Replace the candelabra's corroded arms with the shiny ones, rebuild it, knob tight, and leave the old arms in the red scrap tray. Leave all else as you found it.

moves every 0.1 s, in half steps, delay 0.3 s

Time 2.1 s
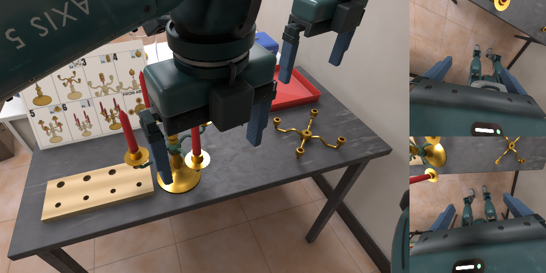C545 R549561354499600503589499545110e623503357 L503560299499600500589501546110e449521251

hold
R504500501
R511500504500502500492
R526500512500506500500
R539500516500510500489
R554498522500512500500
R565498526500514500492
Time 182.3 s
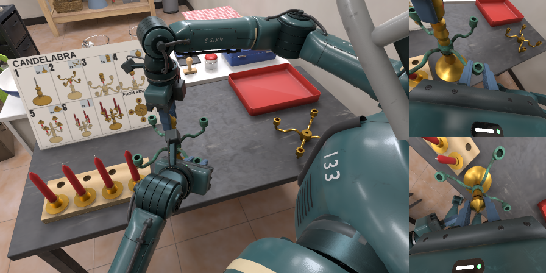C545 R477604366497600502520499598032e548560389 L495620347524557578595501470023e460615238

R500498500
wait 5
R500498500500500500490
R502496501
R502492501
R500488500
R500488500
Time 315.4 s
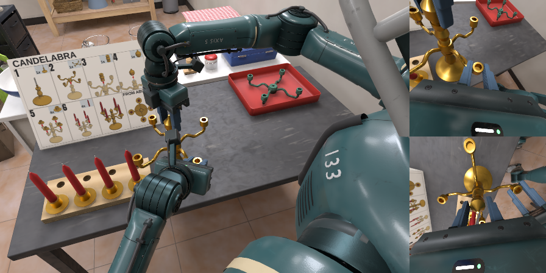C545 R479606365502600502568500427039e548559389 L495619347524557579595501470023e460615237

hold
R500500500500500500495
hold
hold
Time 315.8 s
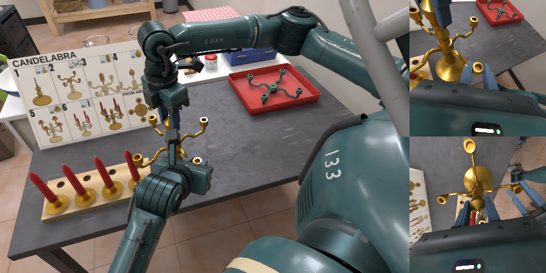C545 R479605365502600502568500427032e548559389 L495619347524557579595501470023e460615238

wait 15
R500500500500510500500
R500500500500540500500
R500500500500566500500
R500500500500576500500
R500500500502578501500
R500500500502578501500
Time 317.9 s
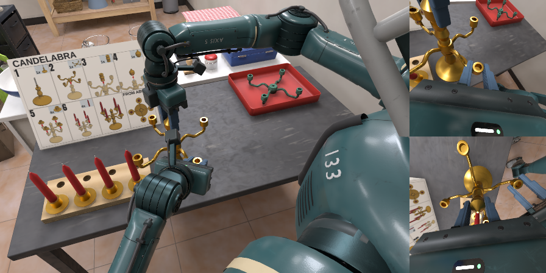C545 R479606365503600502552500415032e548558389 L495619347524557579595501470023e460615238

R500500500502578501500
R500500500500578500500
R500500500500578500500
R500500500500578500500
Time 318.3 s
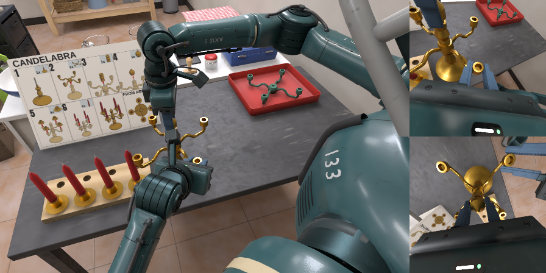C545 R478606364503600500495500400032e548558389 L495619347524557579595501470023e460615237

R500500500500580500500
R500500500500580500500
R500500500500578500500
R500500500500578500500
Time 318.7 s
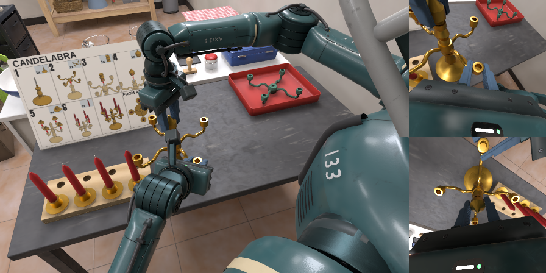C545 R478606364503600499440500420032e548557389 L495619347524557579595501470023e460615238

R500500500502578501500
R500500500502578501500
R500500500500578500500
R500500500500578500500
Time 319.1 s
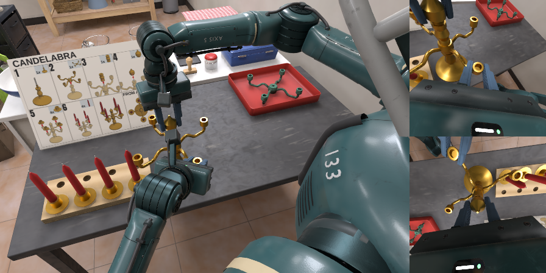C545 R477606364502600497408500461032e548556389 L495619347524557579595501470023e460615238

R500500500500578500500
R500500500500578500500
R500500500500580500500
R500500500500570500500
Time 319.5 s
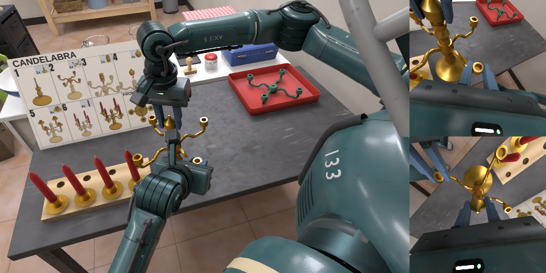C545 R476606365500600498402500519032e548555388 L495619347524557579595501470023e460615238

R500500500500538500500
hold
hold
R500500500500500500517
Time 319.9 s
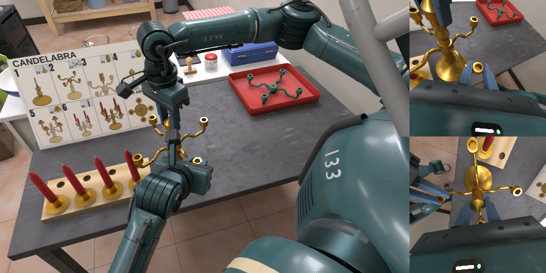C545 R476606365499600498428500570032e548554388 L495619347524557579595501470023e460615237

hold
hold
hold
hold
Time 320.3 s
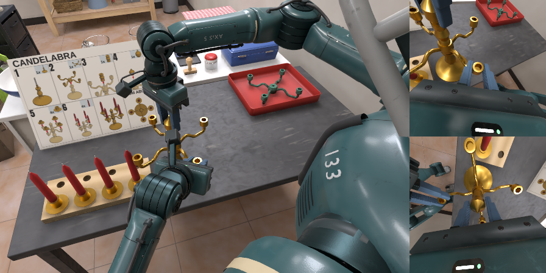C545 R476606365499600498432500573039e548554388 L495619347524557579595501470023e460615237

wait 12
R500500500500492500500
R500500500500470500500
R500500500500448500500
R500500500500440500500
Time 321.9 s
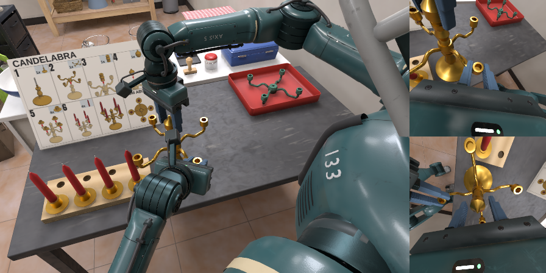C545 R476606365499600498431500572049e548554388 L495619347524557579595501470023e460615238

R500500500500440500500
R500500500500440500500
R500500500500438500500
R500500500500438500500
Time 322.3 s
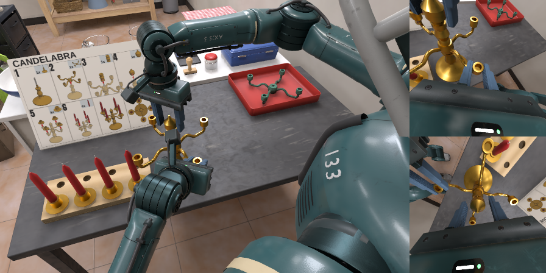C545 R476606365499600498411500546049e548555388 L495619347524557579595501470023e460615237

R500500500500440500500
R500500500500440500500
R500502500500440500500
R500502500501440498500
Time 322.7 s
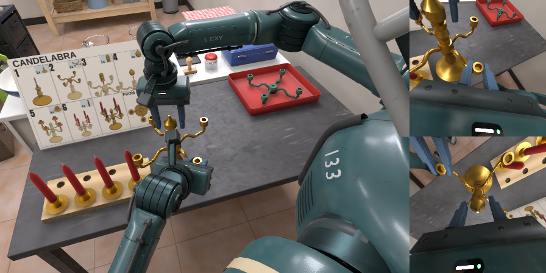C545 R477606365500600498400500501049e548556389 L495619347524557579595501470023e460615237

R502500501501440498500
R500498500500440500500
R500500500500440500500
R500500500500438500500
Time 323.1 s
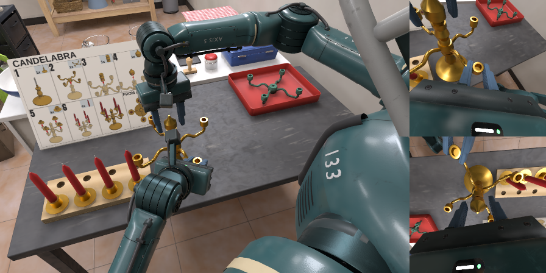C545 R477606364502600498410501457049e548557388 L495619347524557579596501470023e460615237

R500500500498438499500
R499500502498440499500
R499500502500440500500
R500500500500440500500
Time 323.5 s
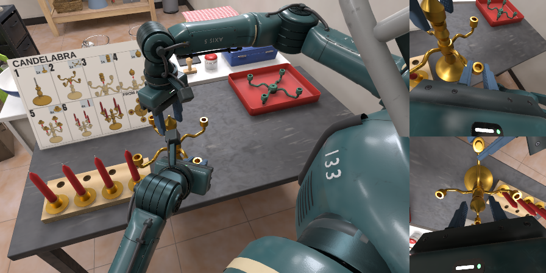C545 R478606364503600499444501417049e548557389 L495619347524557579595501470023e460615237

R500500500500440500500
R500500500500440500500
R500500500500440500500
R501500498500440500500
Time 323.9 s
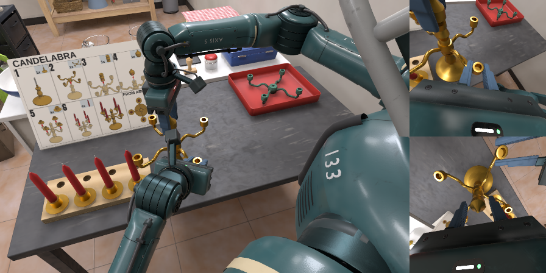C545 R478606364503600500481501402049e548558389 L495619347524557579595501470023e460615237

R501500498500438500500
R500500500498438499500
R499500502498440499500
R498500499500448500500
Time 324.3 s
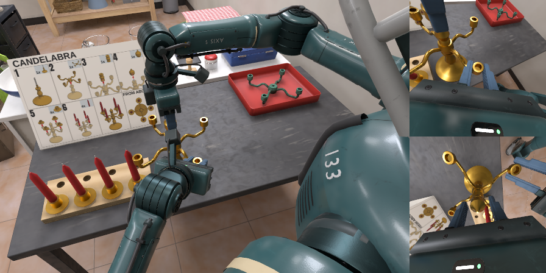C545 R479606365503600502532501405049e548558389 L495619347524557579595501470023e460615237

R498500499500470500500
hold
hold
hold
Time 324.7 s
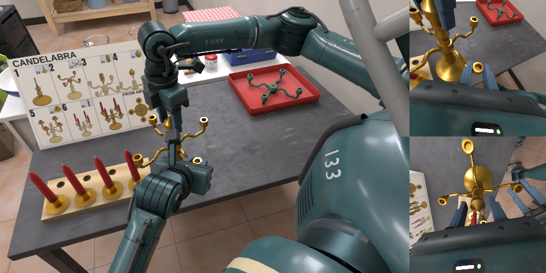C545 R479606365502600503568500426049e548559389 L495619347524557579595501470023e460615237

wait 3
R500500500500500500495
hold
R500500500500500500495
hold
R500500500500500500495
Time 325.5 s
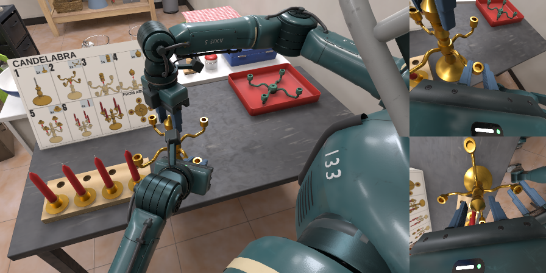C545 R478606365502600502568500427045e548559389 L495619347524557579595501470023e460615238

hold
R500500500500500500495
hold
R500500500500500500495
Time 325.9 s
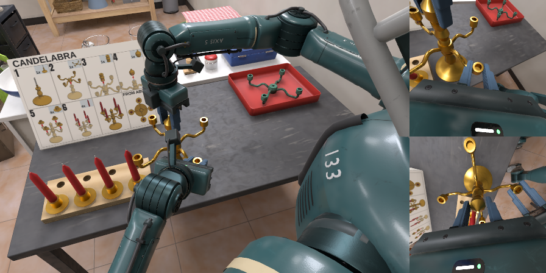C545 R478606365502600502568500427035e548559389 L495619347524557579595501470023e460615237

hold
hold
hold
hold
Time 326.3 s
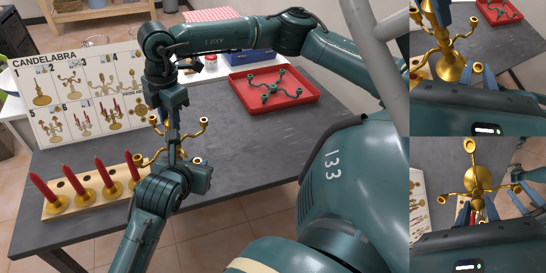C545 R478606365502600502568500427032e548559389 L495619347524557579595501470023e460615238

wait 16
R500500500500510500500
R500500500502540501500
R500500500502566501500
R500500500500576500500
R500500500500578500500
R500500500500578500500
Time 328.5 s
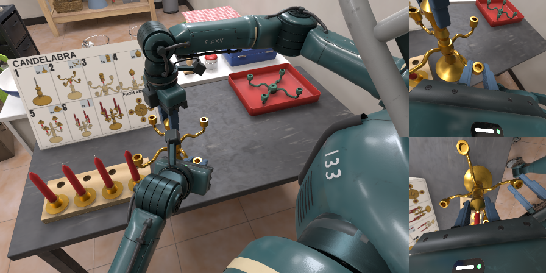C545 R478606365502600502558500419032e548559389 L495619347524557579595501470023e460615237

R502500501502578501500
R502500501502580501500
R502500501500580500500
R500500500500578500500
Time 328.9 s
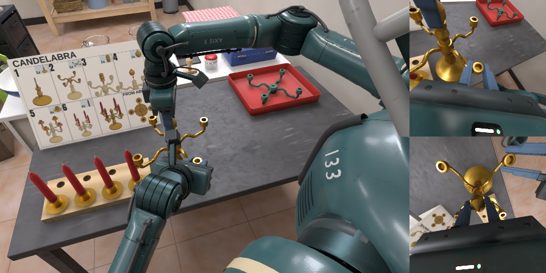C545 R478606364503600500496501400032e548558389 L495619347524557579595501470023e460615238

R500500500500578500500
R500500500500578500500
R500500500500578500500
R500500500500578500500
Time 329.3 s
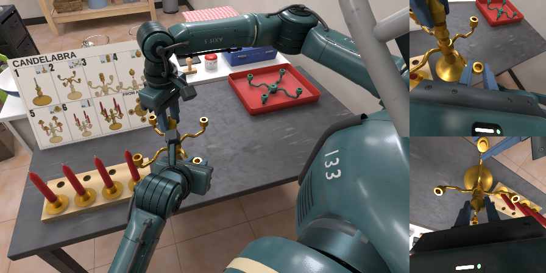C545 R477606364502600499446501416032e548558389 L495619347524557579595501470023e460615238

R500500500500578500500
R500500500500578500500
R500500500500578500500
R500500500500580500500
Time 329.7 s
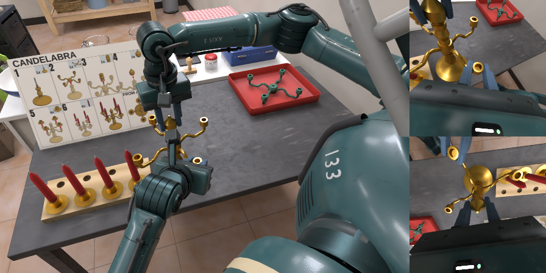C545 R477606364501600498405501468032e548557389 L495619347524557579595501470023e460615237

R500500500500580500500
R500500500500578500500
R500500500500578500500
R500500500500570500500
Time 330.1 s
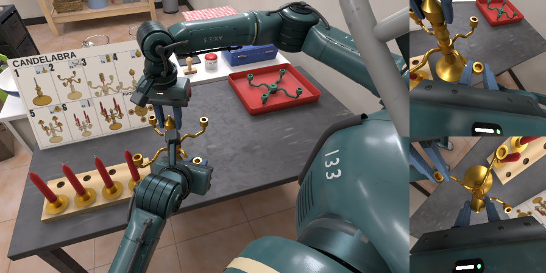C545 R476606365500600497402501519032e548556389 L495619347524557579595501470023e460615237

R500500500500542500500
hold
hold
R500500500500500500517
